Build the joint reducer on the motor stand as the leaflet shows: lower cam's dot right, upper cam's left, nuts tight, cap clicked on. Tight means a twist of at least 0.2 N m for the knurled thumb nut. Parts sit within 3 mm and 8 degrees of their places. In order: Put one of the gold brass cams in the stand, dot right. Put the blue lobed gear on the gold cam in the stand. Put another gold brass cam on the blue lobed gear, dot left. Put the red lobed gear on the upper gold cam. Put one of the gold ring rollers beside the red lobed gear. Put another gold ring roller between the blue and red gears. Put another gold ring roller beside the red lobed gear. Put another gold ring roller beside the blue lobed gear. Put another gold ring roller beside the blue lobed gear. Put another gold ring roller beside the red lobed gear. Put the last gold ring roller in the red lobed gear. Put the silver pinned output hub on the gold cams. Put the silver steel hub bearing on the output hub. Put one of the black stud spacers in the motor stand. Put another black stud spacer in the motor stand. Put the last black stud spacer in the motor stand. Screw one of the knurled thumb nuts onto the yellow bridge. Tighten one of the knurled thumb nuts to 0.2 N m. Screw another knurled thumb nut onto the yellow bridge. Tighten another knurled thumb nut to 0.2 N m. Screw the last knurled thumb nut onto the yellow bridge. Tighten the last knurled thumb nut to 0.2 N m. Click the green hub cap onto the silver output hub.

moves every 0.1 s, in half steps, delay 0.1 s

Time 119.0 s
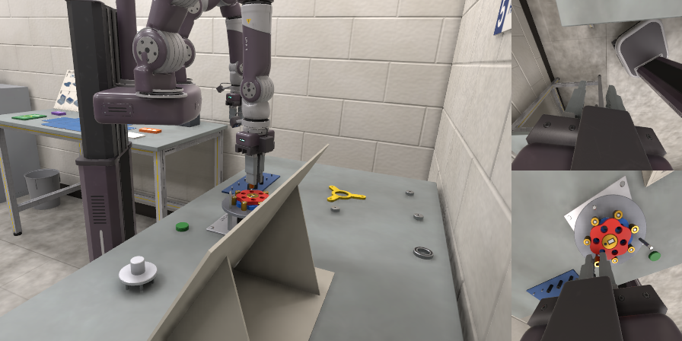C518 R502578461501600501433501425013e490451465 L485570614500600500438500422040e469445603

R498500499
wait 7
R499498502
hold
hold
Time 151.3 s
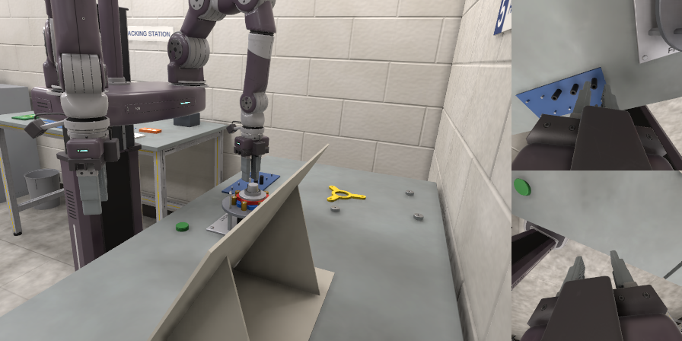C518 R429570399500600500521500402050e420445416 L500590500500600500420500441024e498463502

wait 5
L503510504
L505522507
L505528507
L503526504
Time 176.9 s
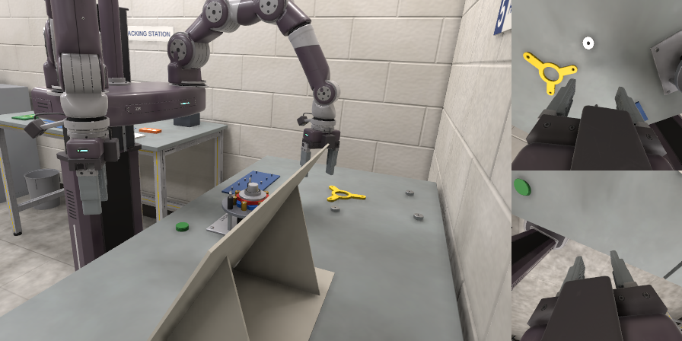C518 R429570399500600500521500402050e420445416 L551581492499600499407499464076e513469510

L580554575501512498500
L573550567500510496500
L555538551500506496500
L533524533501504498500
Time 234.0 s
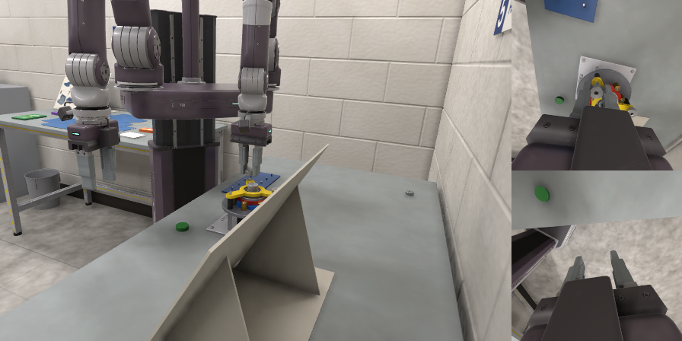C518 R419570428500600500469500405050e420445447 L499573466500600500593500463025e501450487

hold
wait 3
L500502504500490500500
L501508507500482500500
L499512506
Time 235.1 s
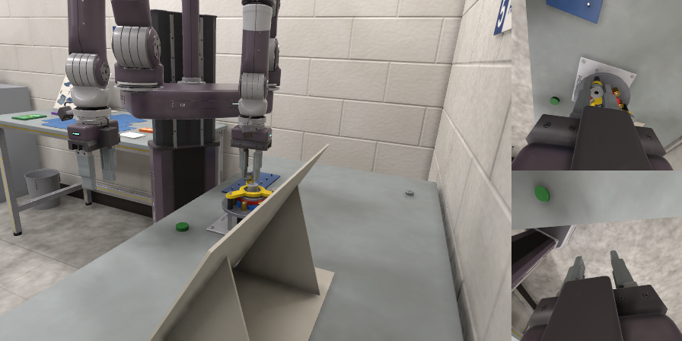C518 R419570428500600500469500405050e420445447 L499576467500600500596500471025e501452486

hold
L499498502499548502500
L499498502499598502500
L499498502499616502500
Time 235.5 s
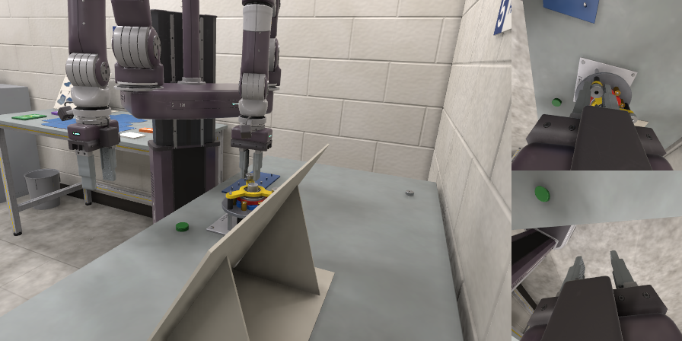C518 R419570428500600500469500405050e420445447 L499576467500600500585500447024e501452486

L498498504499618502500
L498498504499618502500
L498498504502618501500
L498498504502618501500
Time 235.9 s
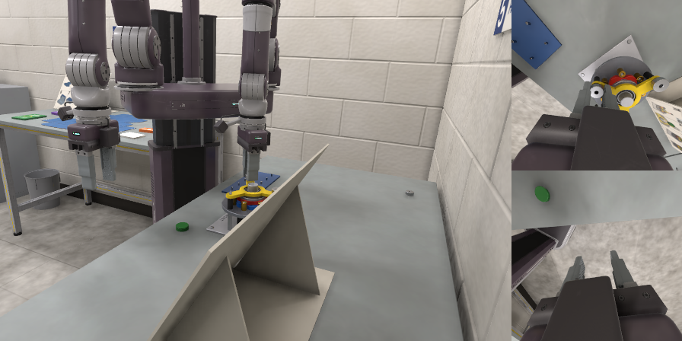C518 R419570428500600500469500405050e420445447 L499577467500600499523499403024e501452486

L498498504501616503500
L498498504501616503500
L498498504500618500500
L498498504500618500500
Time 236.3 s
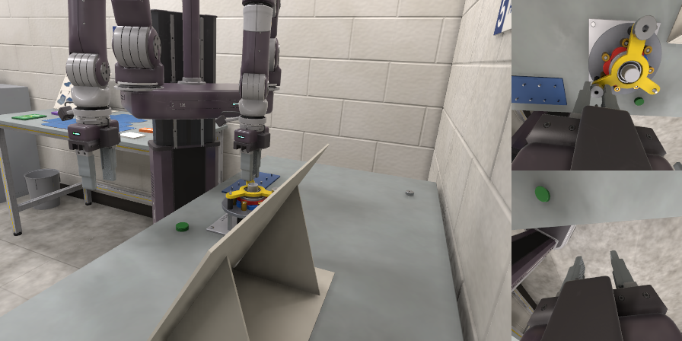C518 R419570428500600500469500405050e420445447 L499577467500600500430500429024e501452486

L498498504502618501500
L498498504502618501500
L498498504502616501500
L498498504499616502500
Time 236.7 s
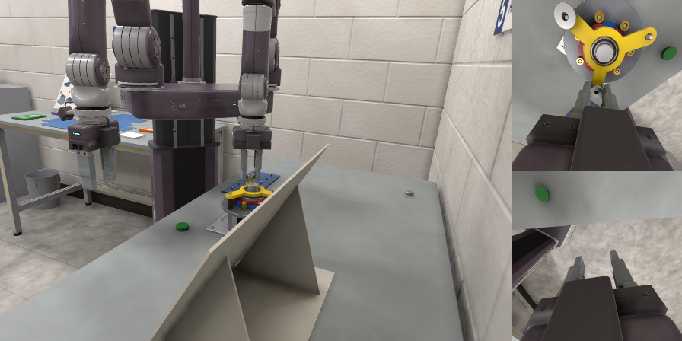C518 R419570428500600500469500405050e420445447 L499577467500600500401500511024e501452486

L498498504499618502500
L498498504502618501500
L498498504502618501500
L498498504500618500500
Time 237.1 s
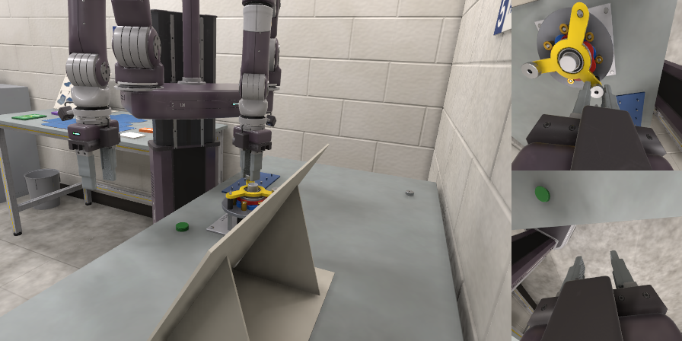C518 R419570428500600500469500405050e420445447 L499577467500600500447500585024e501452485

L498498504500618500500
Re501500498 L498498504502618501500e502502505
L498498504502616501500
L498498504502616501500
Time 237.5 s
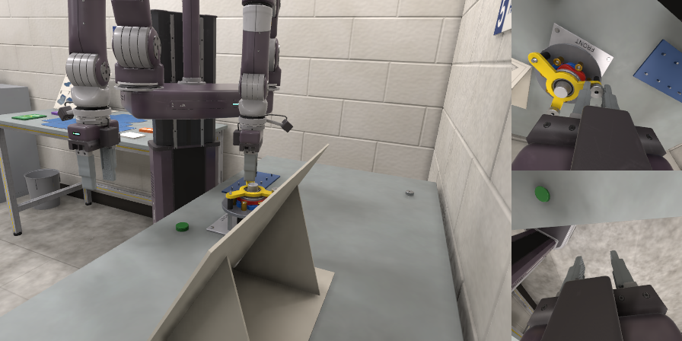C518 R419570428500600500469500405050e420445447 L499577467500600500534500594024e501452486

L498498504501618503500
L498498504501618503500
L499498502500610500500
L499498502500568500500
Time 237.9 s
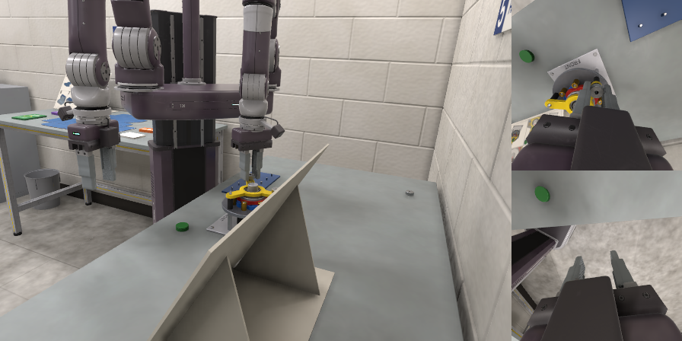C518 R419570428500600500469500405050e420445447 L499577467500600500594500533024e501452486

hold
hold
L499498502500500500500
hold
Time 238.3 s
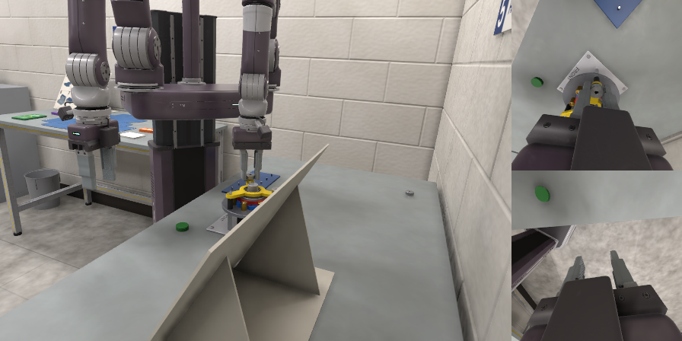C518 R419570428500600500469500405050e420445447 L499577467500600500599500514024e501452486

hold
L499498502500500500510
L499498502500500500507
hold
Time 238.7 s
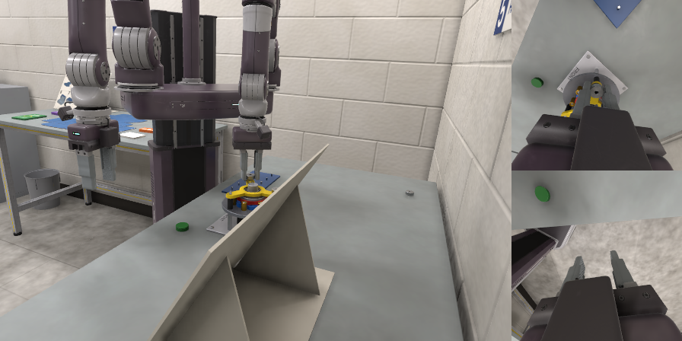C518 R419570428500600500469500405050e420445447 L499577467500600500599500513034e501452486

hold
L501500503499490502500
L500500504500448500500
L500498504500406500500
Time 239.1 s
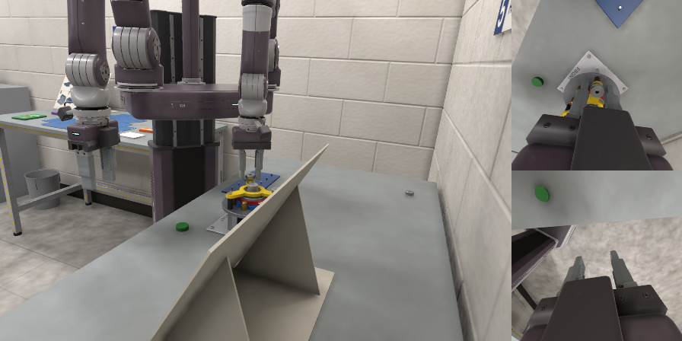C518 R419570428500600500469500405050e420445447 L499577467500600500598500522031e501452486

L501498503500386500500
L501498503500382500500
L501498503501382498500
L501500503501382498500
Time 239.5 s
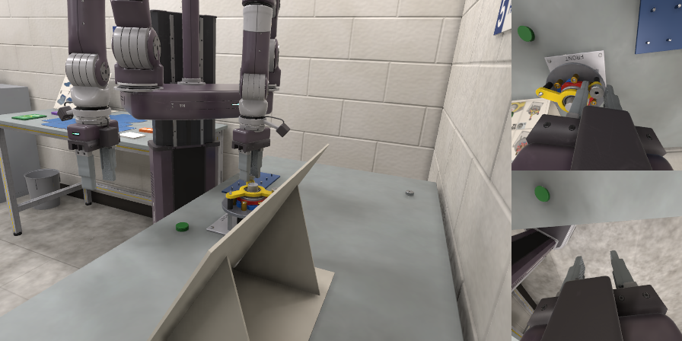C518 R419570428500600500469500405050e420445447 L499577467499600500547500588031e501452485

L501500503498382499500
L501498503498384499500
L501498503500384500500
L501498503500382500500
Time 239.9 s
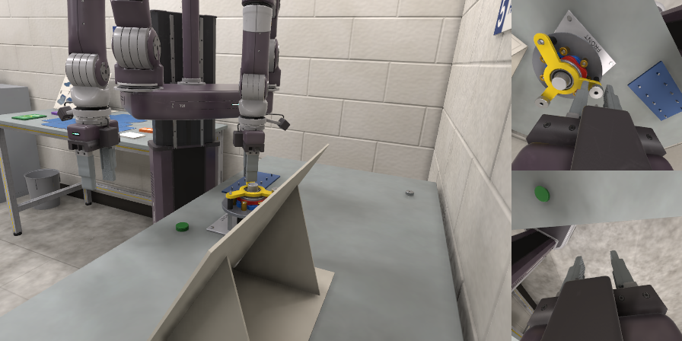C518 R419570428500600500469500405050e420445447 L499577467500600499461500592031e501452485

Re501500498 L501500503501382498500e500502504
L499500502500382500500
L499498502500382500500
L500498504500382500500
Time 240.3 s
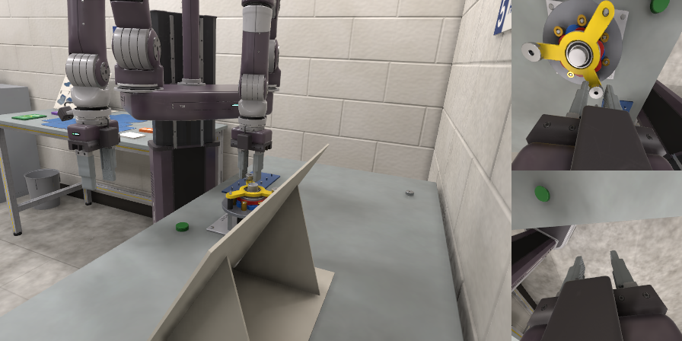C518 R419570428500600500469500405050e420445447 L499577467500600500404500526031e501452486

L500500504500382500500
L501498503500382500500
L501498503500382500500
L501498503500382500500
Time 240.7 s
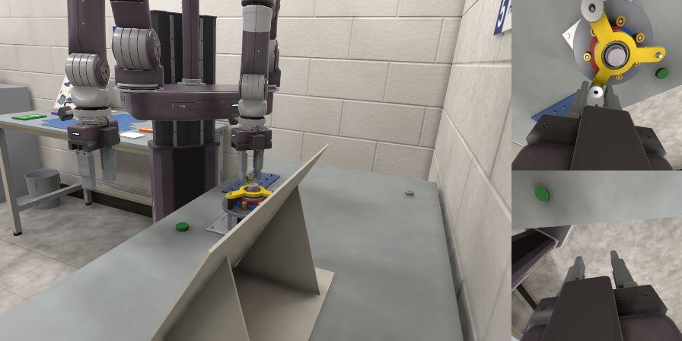C518 R419570428500600500469500405050e420445447 L499577467500600500413500450031e501452486

L501500503500384500500
L501500503499384497500
L501498503499382497500
L499498502500382500500
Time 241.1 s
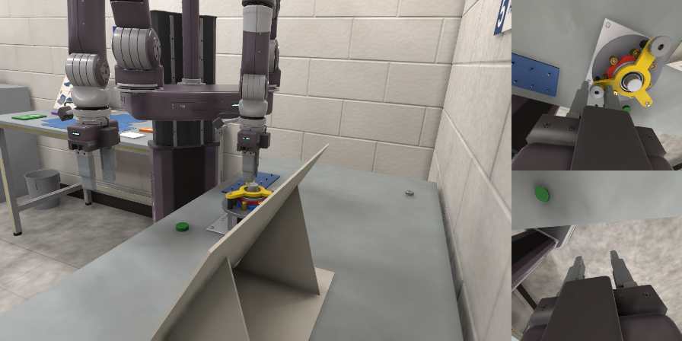C518 R419570428500600500469500405050e420445447 L499577467500600500496500400031e501452485

L499498502500382500500
L501500503498382499500
L501500503498384499500
L501498503500392500500
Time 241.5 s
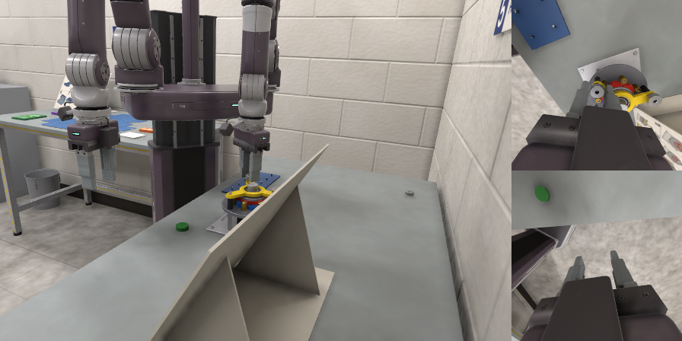C518 R419570428500600500469500405050e420445447 L499577467500600500576500435031e501452485

L501498503500432500500
L501498503500476500469
hold
hold
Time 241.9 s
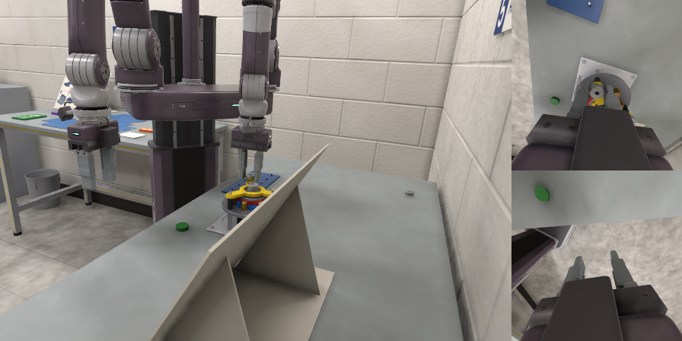C518 R419570428500600500469500405050e420445447 L499577467500600500596500472025e501452485

hold
L498498504500510500500
L498498504500552500500
L498498504500596500500
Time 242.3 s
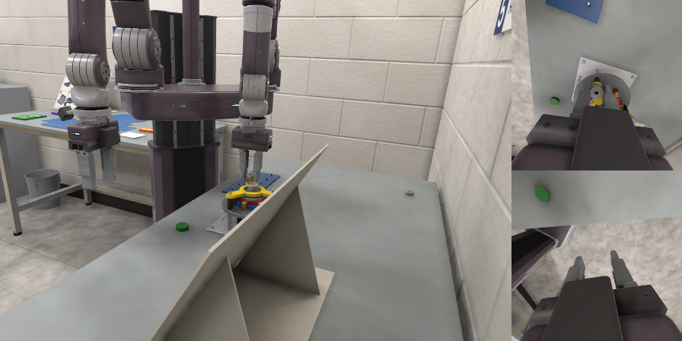C518 R419570428500600500469500405050e420445447 L499577467500600500593500464025e501452485

L498498504499614502500
L498498504499618502500
L498498504500620500500
L498498504500620500500
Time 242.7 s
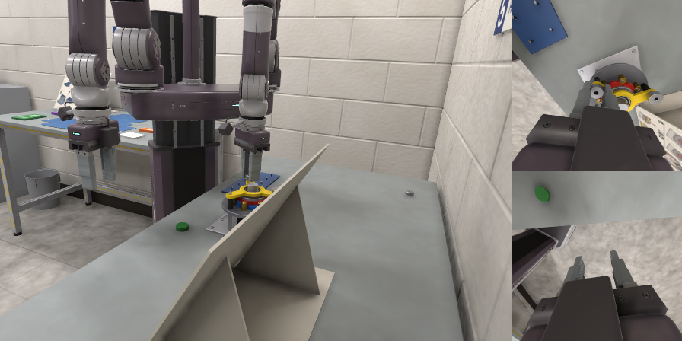C518 R419570428500600500469500405050e420445447 L499577467500600500535500406025e501452485

L498498504501620503500
L498498504501620503500
L498498504500620500500
L498498504500620500500
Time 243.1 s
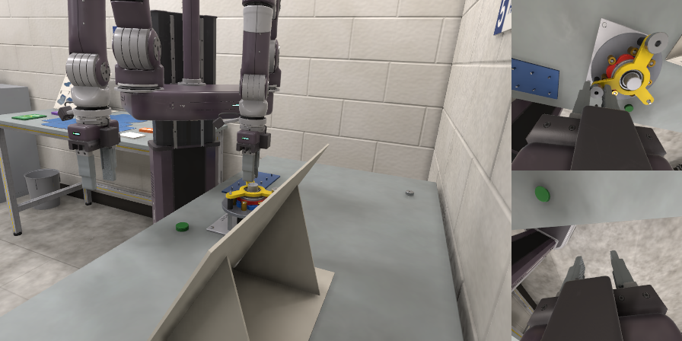C518 R419570428500600500469500405050e420445447 L499577467500600500458500409025e501452485

L498498504502618501500
L498498504502618501500
L498498504502620501500
L498498504500618500500
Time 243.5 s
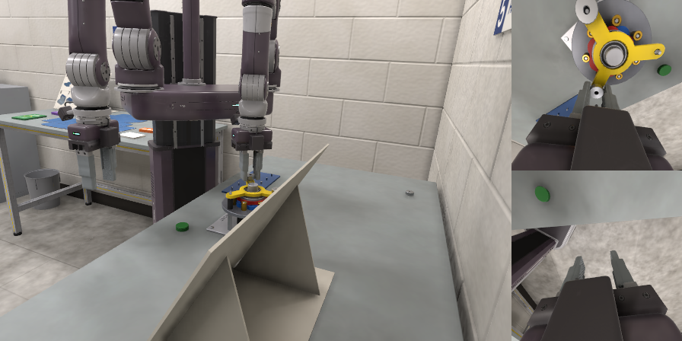C518 R419570428500600500469500405050e420445447 L499577467500600500401500488025e501452484

L498498504499618502500
L498498504501620503500
L498498504500620500500
L498498504500618500500
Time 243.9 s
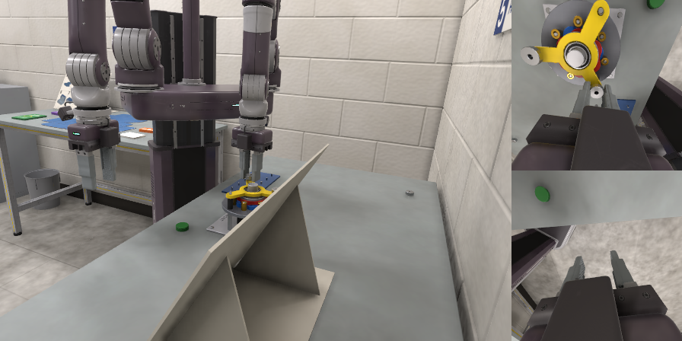C518 R419570428500600500469500405050e420445447 L499577467500600500429500570025e501452484

L498498504502618501500
L498498504500618500500
L498498504499620502500
L498498504501620503500
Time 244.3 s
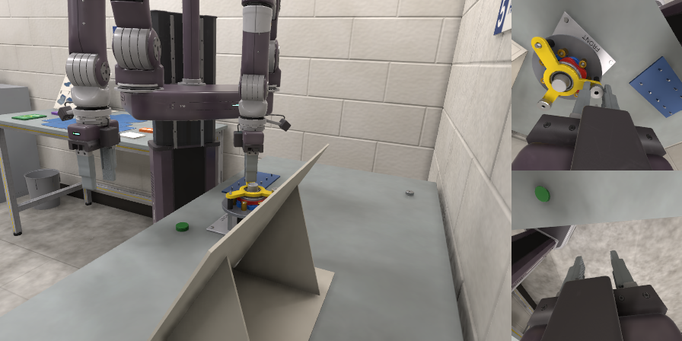C518 R419570428500600500469500405050e420445447 L499577467500600499511500599025e501452484

L498498504502618501500
L498498504500618500500
L498498504499618502500
L499498502499610502500
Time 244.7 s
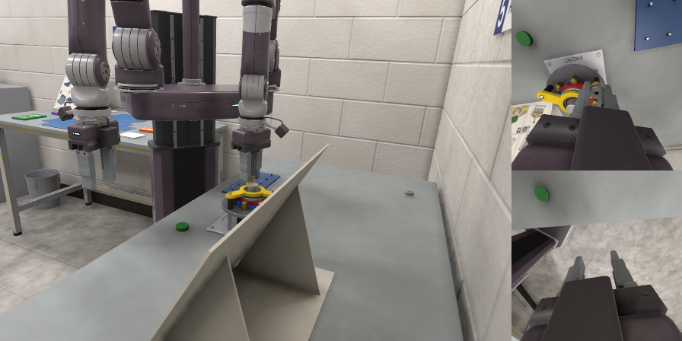C518 R419570428500600500469500405050e420445447 L499577467500600500585500553024e501452484

L499498502500570500500
hold
hold
hold
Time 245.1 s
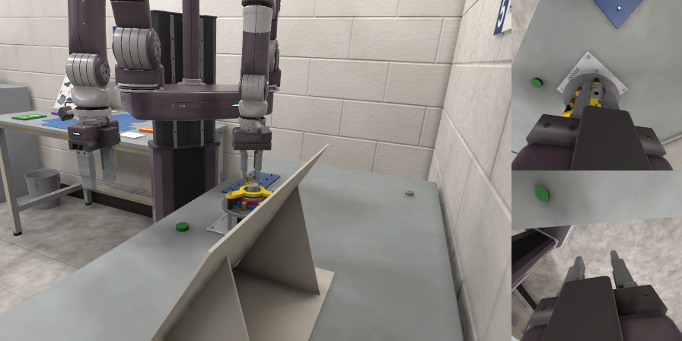C518 R419570428500600500469500405050e420445447 L499577467500600500599500514024e501452484

L499498502500500500510
L499498502500500500507
hold
hold
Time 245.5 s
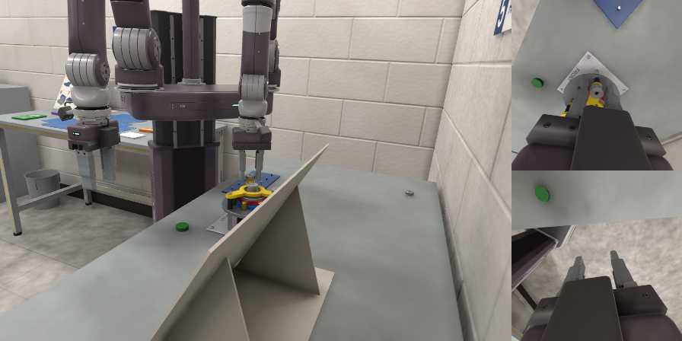C518 R419570428500600500469500405050e420445447 L499577467500600500599500514031e501452484

L501500503500472500500
L501500503500424500500
L501498503500394500500
L501498503500384500500
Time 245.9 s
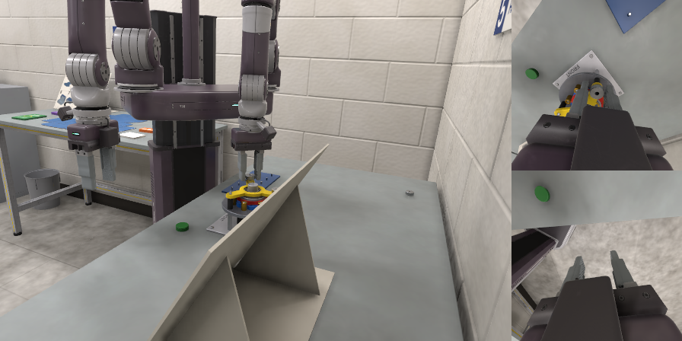C518 R419570428500600500469500405050e420445447 L499577467500600500592500540031e501452484

L501498503498382499500
L501498503499382497500
L499498502501382498500
L499498502500382500500
